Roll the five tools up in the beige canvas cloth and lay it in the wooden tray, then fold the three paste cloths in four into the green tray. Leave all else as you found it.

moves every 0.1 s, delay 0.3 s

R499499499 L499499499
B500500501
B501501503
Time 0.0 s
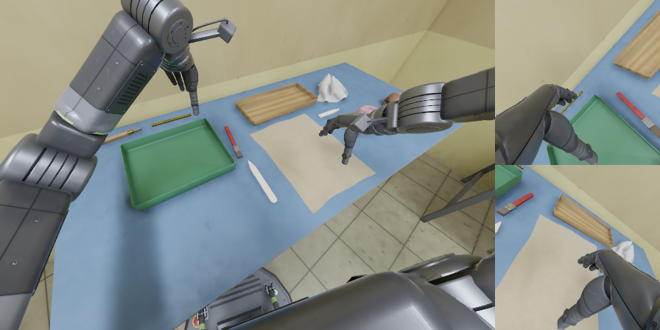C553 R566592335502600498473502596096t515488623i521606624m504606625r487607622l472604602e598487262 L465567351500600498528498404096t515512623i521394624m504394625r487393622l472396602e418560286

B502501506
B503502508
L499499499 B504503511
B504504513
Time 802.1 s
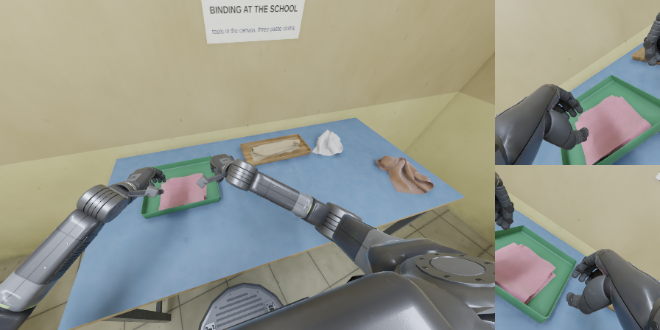C546 R468625354475595520462471588028t515526625i521569625m504569625r488568622l472571609e563615298 L421627339513594531515529405028t515475624i521432626m504431625r488431621l473429609e382605233

B507433501
B508430501
B508428500
B508426500
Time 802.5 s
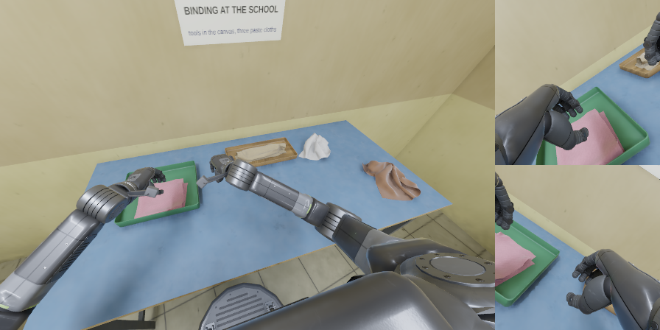C546 R468625354475595520462471588028t515526625i521569625m504569625r488568622l472571609e560615297 L421627338513594531515529405028t515475624i521432626m504431625r488431621l473429609e379605231

B508425500
B509424500
B508425500
B508426500
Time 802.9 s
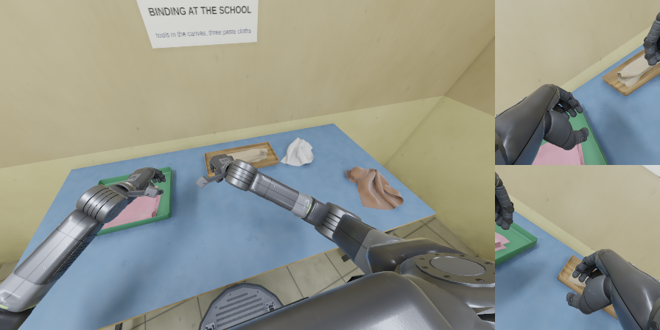C546 R468626354475595520462471588028t515526625i521569625m504569625r488568622l472571609e559615297 L420627338513594531515529405028t515475624i521432626m504431625r488431621l473429609e378605230

B508427500
B508429500
B507433501
B507436501
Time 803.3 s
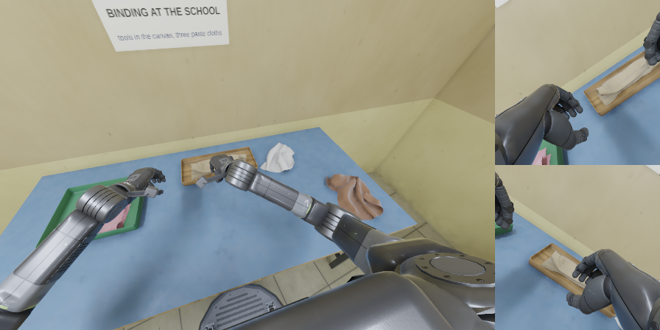C546 R468625354475595520462471588028t515526625i521569625m504569625r488568622l472571609e562615298 L420627338513594531515529405028t515475624i521432626m504431625r488431621l473429609e381605232

B507440500
B506445500
B506450500
B505456500
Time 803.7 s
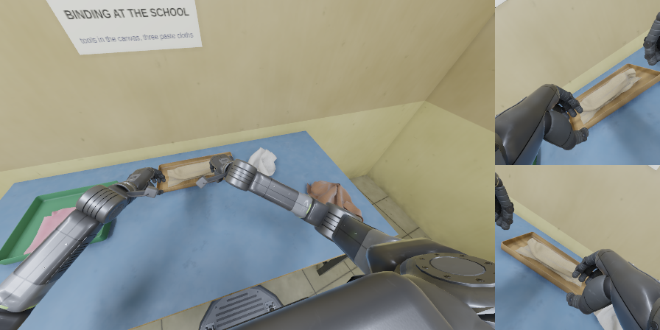C546 R467625354475595520462471588028t515526625i521569625m504569625r488568622l472571609e561615298 L420627338512594531515529405028t515475624i521432626m504431625r488431621l473429609e381604232

B504462500
B503468500
B503474500
B502482500
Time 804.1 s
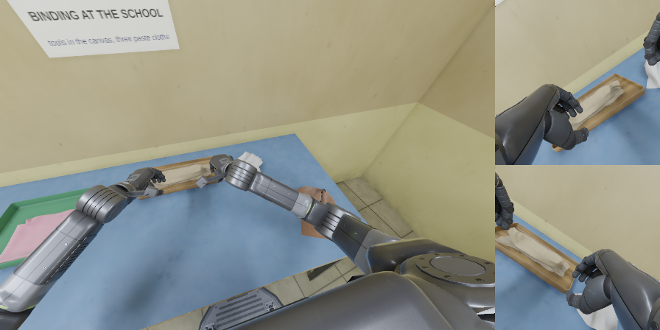C546 R467626353475595520462471588028t515526625i521569625m504569625r488568622l472571609e561615298 L420627338512594531515529405028t515475624i521432626m504431625r488431621l473429609e381604231

B501489500
hold
hold
hold
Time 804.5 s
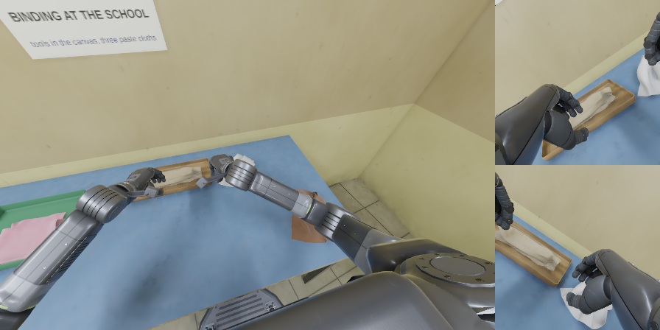C546 R467626353475595520462471588028t515526625i521569625m504569625r488568622l472571609e560615297 L420627338512594531514529405028t515475624i521432626m504431625r488431621l473429609e380604231

hold
hold
R503499501t500499500r500501500 L503499500
R508500504t500494500i500506500m500506500r500506500l500506500 L507500503t500506500i500494500m500494500r500494500l500494500
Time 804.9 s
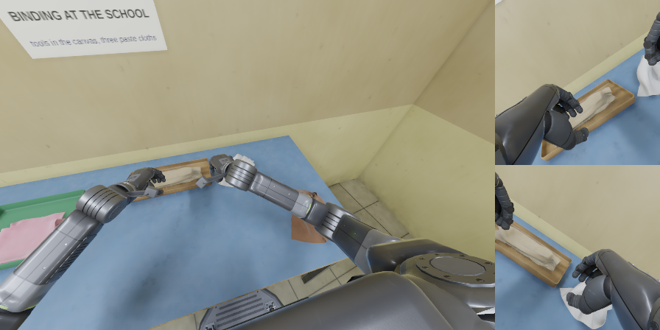C546 R468625354475595520462471588028t515526625i521569625m504569625r488568622l472571609e562615298 L420627338513594531515529405028t515475624i521432626m504431625r488431621l473429609e382605232

R514500509499500500500t500489500i500511500m500511500r500511500l500510500 L513501506499501501500t500511500i500489500m500489500r500489500l500490500
R521501515498499500500 L521502511498502501500l500490500
R526501520l500506500 L526503514498502502500
R530502523499499499500 L529503515498502502500
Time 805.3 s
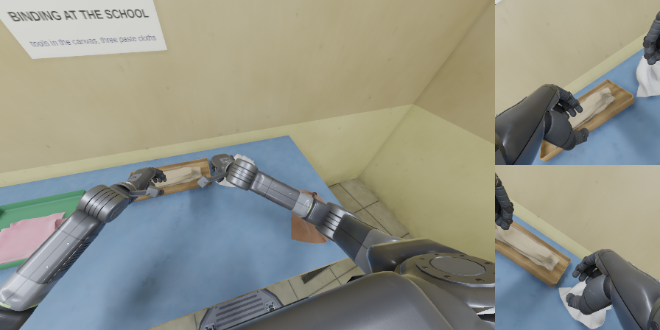C546 R470626355475595520462472588038t515521625i521574625m504574625r488574622l472576609e564615298 L422627339512594530514529405038t515479624i521427626m504426625r488426621l473424610e383606234

R531502523498499499500 L529504514498502502500
R531501524 L529503514498503501500
R531501523498499500500 L528504513498503501500
R530501524498499499500 L529503514498502501500
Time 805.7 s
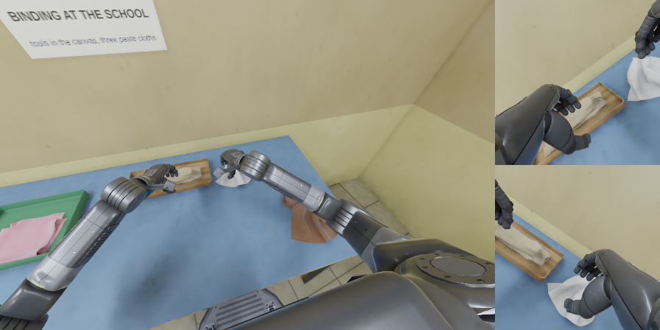C546 R481627364476596517460474588050t515515625i521579625m504580625r488579622l472582609e572611299 L432629345511596527511526404050t515486624i521421626m504421625r488420621l473418609e389609243

R529500523 L528503514498502502500
R528500524499499500500e517484506 L529503514498502502500
R529500524498499500500e516484506 L528504514498502502500
R529501525498499499500 L530504514498502501500
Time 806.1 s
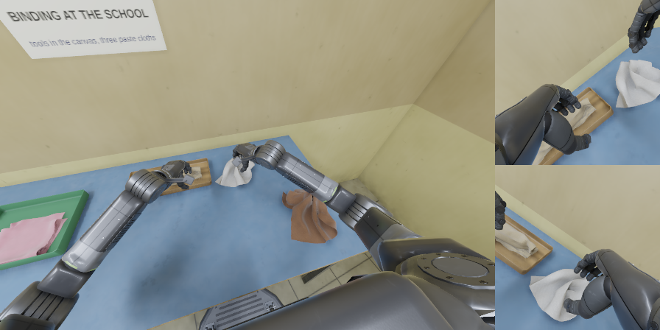C546 R492628373476596514459477588050t515515625i521579625m504580625r488579622l472582609e579607301 L443631351510597524507523403050t515486624i521421626m504421625r488420621l473418609e397611252

R529502523498499499500 L529503514498503501500
R527502520 L525503512
R523501516499499500500 L520502510499502501500e514496515
R516500511 L515501506
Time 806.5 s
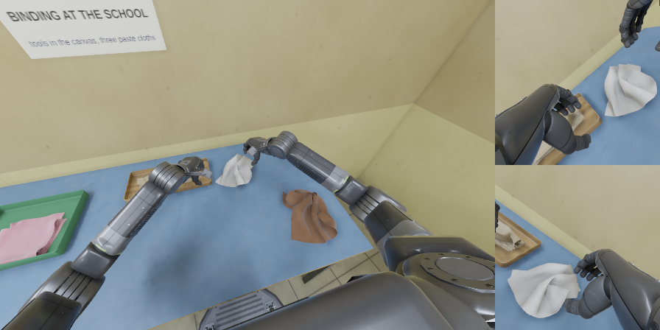C546 R504629383477597511458480588050t515515625i521579625m504580625r488579622l472582609e585601303 L455633356509598520503520402050t515486624i521421626m504421625r488420621l473418609e406611260

R510499507 L509500504499501500500
R504499503500500499500 L504500502
R501498501 L501499500500500500500
hold
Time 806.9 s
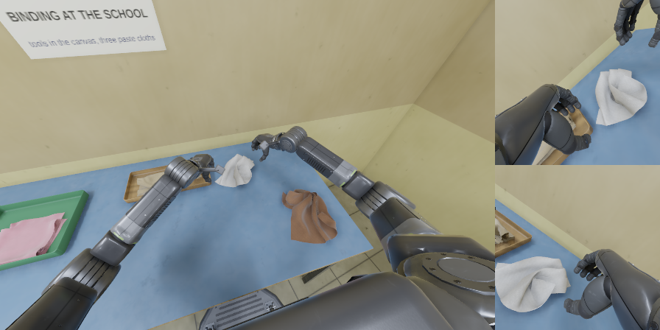C546 R511630388477597510457481588050t515515625i521579625m504580625r488579622l472582609e587598303 L461634359508598518501518402050t515486624i521421626m504421625r488420621l473418609e410610265

hold
hold
hold
hold
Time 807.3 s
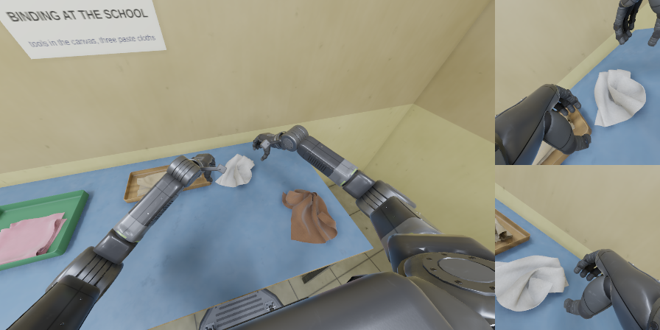C546 R511630389477597510457481588050t515515625i521579625m504580625r488579622l472582609e587598303 L462634360508598518501518402050t515486624i521421626m504421625r488420621l473418609e411610265

R498499498 L498499499
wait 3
R498499499 L499499499
R498504499e496510499 L499504499e507512498
R498512499e493523498 L499513499e515527495
R499522498e492533497 L499523498e520539493
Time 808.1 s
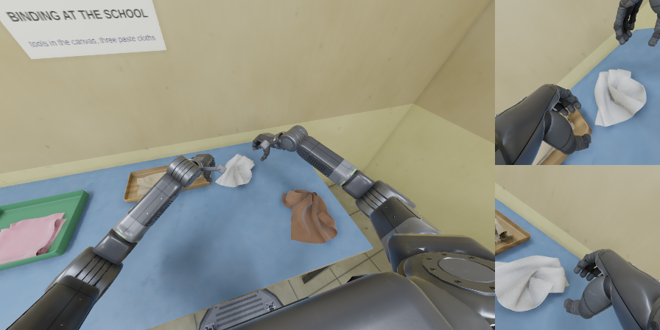C546 R511630388477597510457481588050t515515625i521579625m504580625r488579622l472582609e587598303 L461634360508598518501518402050t515486624i521421626m504421625r488420621l473418609e411610265

R499525498e493536497 L499525499e520540494
R500523499e493534498 L500523499e519538495
R500518499e494530499 L500517499e518533497
R499508499e494520499 L499508499e516523498
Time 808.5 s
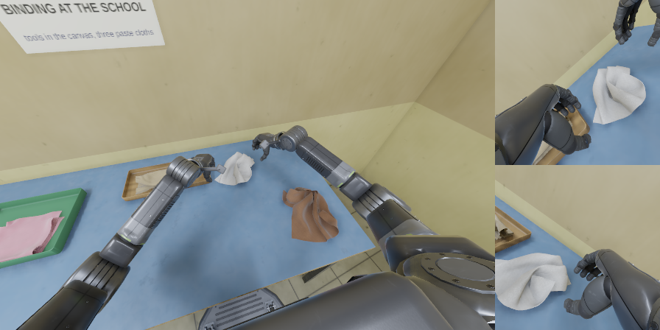C547 R511630388477597509457481588050t515515625i521579625m504580625r488579622l472582609e585601302 L461635359509598518501518402050t515486624i521421626m504421625r488420621l473418609e416614263

Re496509500 Le511510499
hold
hold
hold
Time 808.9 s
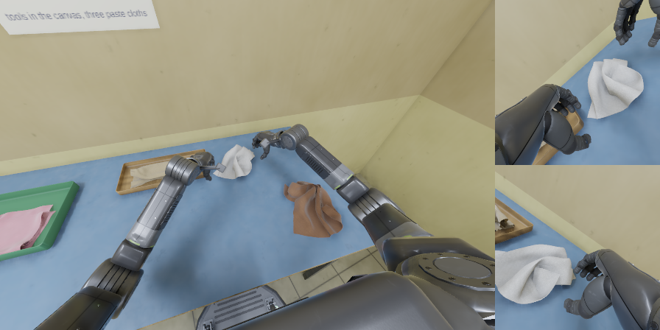C547 R511629386477597510457481588050t515515625i521579625m504580625r488579622l472582609e583604299 L462633357509598518501518402050t515486624i521421626m504421625r488420621l473418609e424618259

R499500499501497501500t500504500i500498500m500499500r500498500l500499500 L500501499502500501500t500498500i500502500m500502500r500501500
R498500499503494501500i500495500m500496500r500495500l500496500 L500501499504501501500t500494500i500505500m500505500r500505500l500506500e493500497
R498501499506490502500t500504500 L501502498506501501500i500505500m500505500l500509500e489500495
R497501498507487502500t500501500i500499500m500499500l500496500 L501502499507501501500i500506500m500505500r500505500l500504500
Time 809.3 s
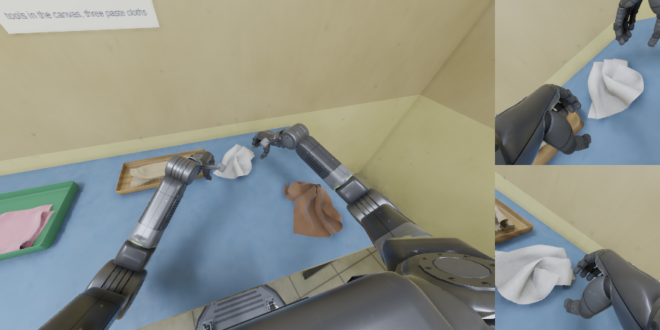C547 R511629386477597510456481588050t515515625i521579625m504580625r488579622l472582609e583604299 L462633358508598518501518402050t515486624i521421626m504421625r488420621l473418609e424619259

R498502498508485503500t500506499i500498500m501500500 L502503499508501502500t500496500i500505500m500505500r500505500l500504500e491502492
R499501499508485503500t500501500i500499500m500498500 L502503499508502502500
R499501499508485503500t500503499i500498499m500499500 L502503499508502502500t500497500i500503500m500501500e490501493
R498501499508486503500t500498500i500499500m500498500 L503504499508501501500t500499500i500501500m500501500e492501493
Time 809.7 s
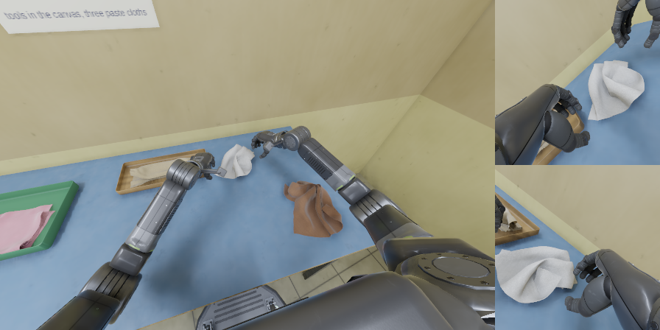C547 R510630386473595513445474579042t515519625i521576625m504577625r488575622l472578609e586604298 L462635358507596526500526403038t515480624i521427626m504426625r488426621l472425610e421619257

R497501498508486503500i500501500 L503503499508501501500t500498500i500502500m500501500
R497501498507486503500i500501500 L503503499508502502500t500499500i500499500m500501500
R498501499507485502500 L502504499508502502500
R498502499508485502500 L502504499509501502500
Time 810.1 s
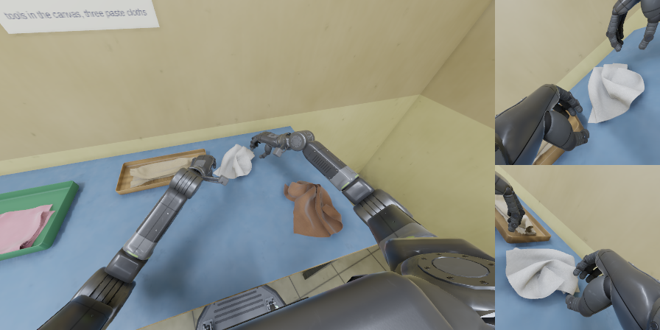C547 R509630386466593517432463563038t515521624i521574625m504575625r488575622l472577609e587603298 L463636359505593537497537407033t515477624i521430626m504429625r488429621l472427610e418620254

R497502499508485503500 L502504498509501501500
R497502498508486503500 L502503498508501501500
R498501499508485503500 L501504499508501502500
R498501499508485502500 L502503500508501502500
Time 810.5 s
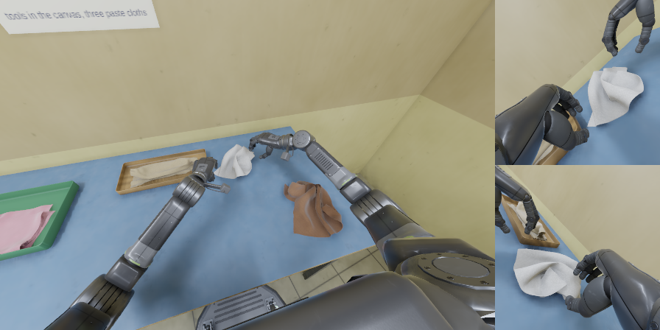C547 R508631386459589519422455544040t515520624i521575625m504575625r488575622l472577609e583605299 L464638359503588547494547412032t515477624i521430626m504430625r488429621l472427610e419623250

R498501500508485502500 L502504499508502502500
R497501499508486502500 L502503499508502502500
R496503499508486503500 L502506499507501501500
R495505499507487502500 L502508501506501501500
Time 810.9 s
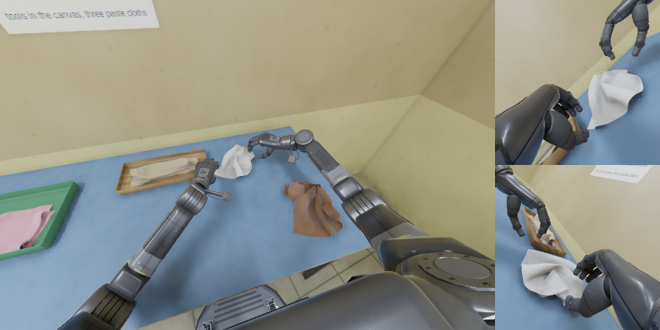C547 R507632385452586519417449523040t515520624i521575625m504574625r488575622l472577609e578605302 L465640360502583556491556417032t515477624i521429626m504430625r488429621l472427610e421625246

R492511499504491501500 L501511502
R489515499502495501500 L499511503
R490516498 L499509502
R492511498 L500506501
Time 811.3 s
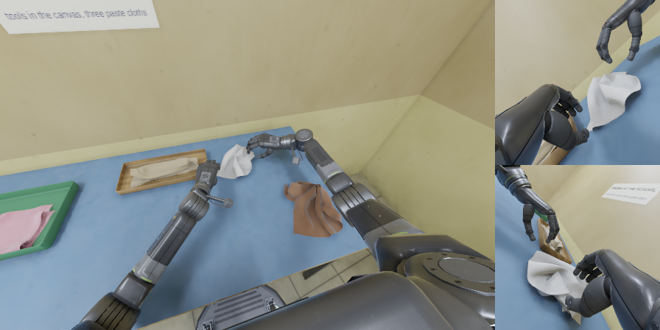C547 R505634385446582519417444502040t515520624i521575625m504574625r488575622l472577609e571603306 L466642361502578563488563423032t515477624i521429626m504430625r488429621l472427610e424627243

R496506498
hold
hold
hold
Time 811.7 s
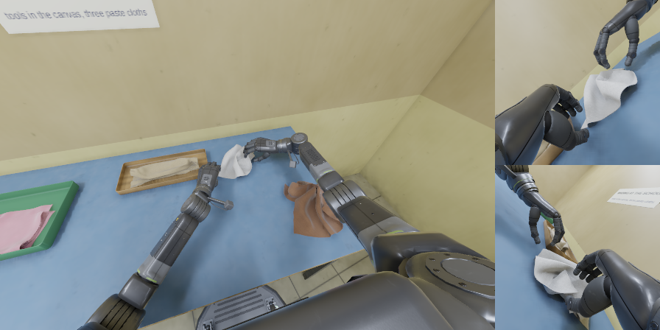C547 R502639385444581518417444499040t515520624i521575625m504574625r488575622l472577609e567604306 L466646362502578563488563423032t515477624i521429626m504430625r488429621l472427610e426628243

R499501499 L500501501
R499503500 L501503503
R498505500 L503504505
R498507500 L503505506
R498508499 L502503507
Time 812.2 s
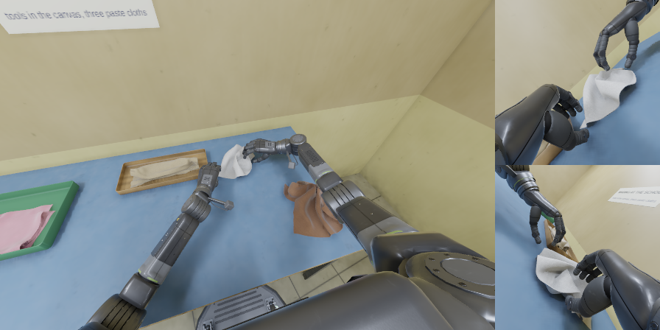C547 R501641385445581518417444499040t515520624i521575625m504575625r488575622l472577609e566604307 L467647362502578563488563423032t515477624i521429626m504430625r488429621l472427610e427628243

R498507499 L501502509
R496505499 L500501511t500503501
R494503499 L500501511t500504501
R493501499 L500501510t500505501
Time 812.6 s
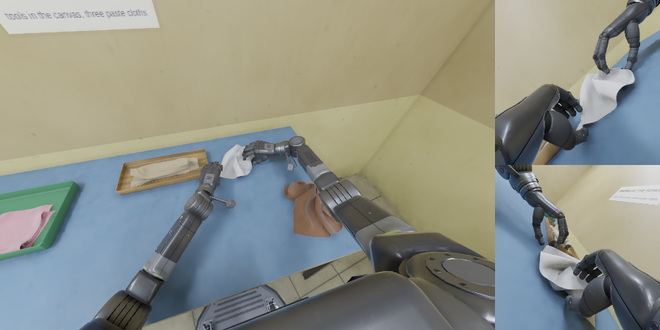C547 R501643385445581518417444499040t515520624i521575625m504574625r488575622l472577609e564604307 L468648365502578563488563423029t515474624i521429626m504430625r488429621l472427610e429628245

R493499499 L500501508
R494499499 L500501506t500506501
R496499499t500499500 L500501503t500506501
Lt500506501
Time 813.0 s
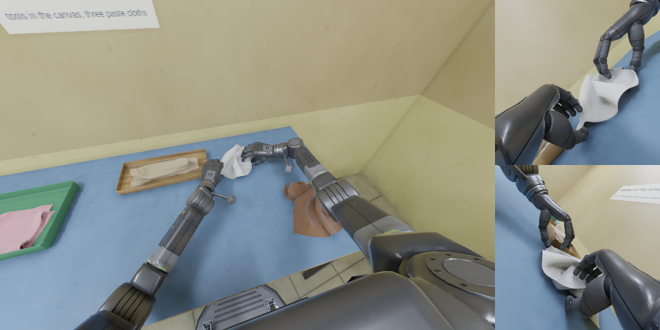C547 R499645385445581518417444499039t515520624i521575625m504574625r488575622l472577609e563604308 L468648369502578563488563423029t515474624i521429626m504430625r488429621l472427610e430626249

R498499499 Lt500506501
Lt501506501
Lt501507501
Rt500499501
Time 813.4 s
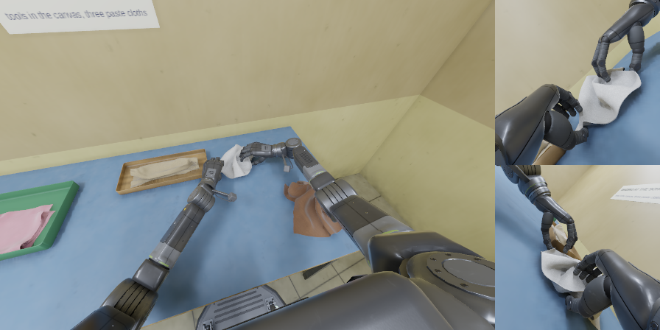C547 R498645385445581518417444499040t515520624i521575625m504574625r488575622l472577609e562604308 L469648371502578563488563423030t515475624i521429626m504430625r488429621l472427610e431626251

L500502499
L501502498
L503502497t501507501
L504502497
Rt500498500 L505502498
L506502499t502508501
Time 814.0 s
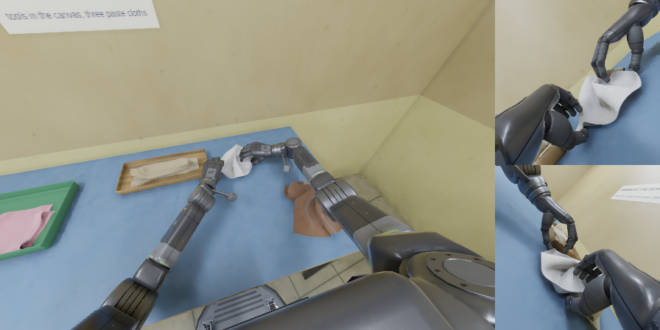C547 R498645385445581518417444499040t515520625i521575625m504574625r488575622l472577609e562604308 L469648371502577563488563423031t514476624i521429626m504430625r488429621l472427610e432626251

L505503499t503507501
L503503499
hold
Rt501497500 Lt504507501
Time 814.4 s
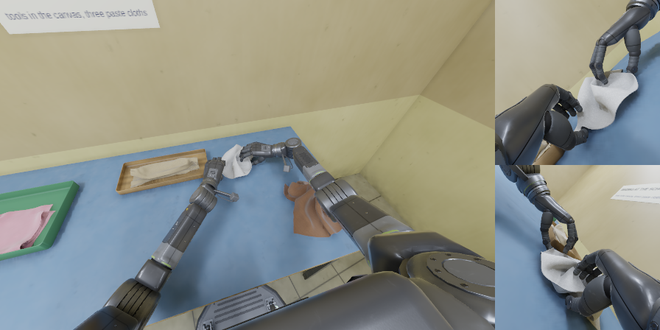C547 R498645385445581518417444499039t515520625i521575625m504575625r488575622l472577609e562604308 L471648371502577563488563423032t513477624i521429626m504430625r488429621l472427610e434626251

hold
Lt505507501
L500503501
L500503503
L499503505t505507501
Rt501498500 L499503505t504507500
L499503504
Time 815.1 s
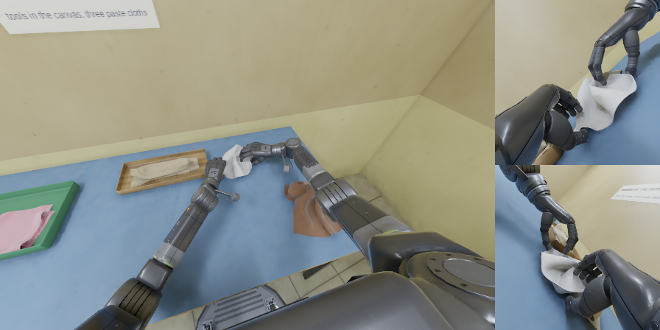C547 R498645385445581518417444499040t515519624i521575625m504574625r488575622l472577609e562604308 L471648371501577563488563423032t514477624i521429626m504430625r488429621l472427610e434626251

hold
Lt501506501
hold
Lt500505501
